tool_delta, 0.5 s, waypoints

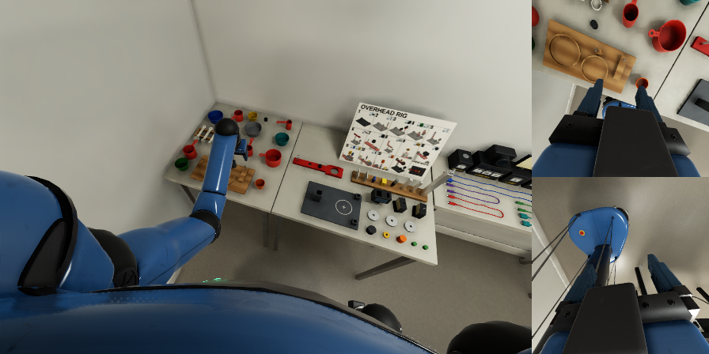R 230 753 -22, 0 100 0, 98 0 -21, 94. L -119 726 561, 3 97 26, 99 0 -13, 60. Base. Head 12 58. Camera 937, 0 85 53, 100 0 0

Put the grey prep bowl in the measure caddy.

R501499500500500500500 L501500500501500500500 B580637399
